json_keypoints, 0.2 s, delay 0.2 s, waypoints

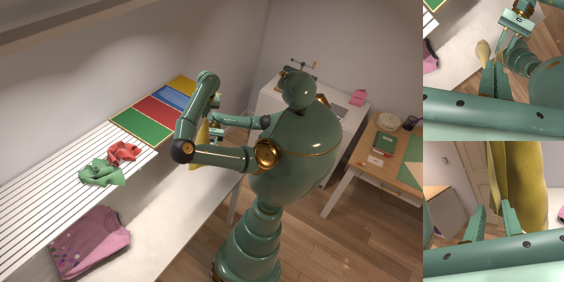R 327 162 1228, -56 82 -10, 83 56 0, 26. L 346 206 1461, 17 -17 -97, -70 -72 0, 2. Base. Camera -297 982 2302, 43 -57 -70, -75 -66 8
{"right": {"points": [393.6, 62.7, 1240.2, 307.8, 148.7, 1227.7, 345.9, 174.5, 1227.8]}, "left": {"points": [325.7, 226.1, 1577.0, 338.9, 197.8, 1460.6, 354.1, 213.4, 1460.5]}, "base": [0.0, 0.0, 0.000]}

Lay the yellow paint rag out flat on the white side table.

{"right": {"points": [393.8, 62.9, 1240.1, 314.1, 153.0, 1227.6, 339.8, 170.4, 1227.7]}, "left": {"points": [325.9, 226.2, 1577.0, 339.2, 198.1, 1460.6, 353.9, 213.3, 1460.5]}, "base": [0.1, -0.4, 0.000]}
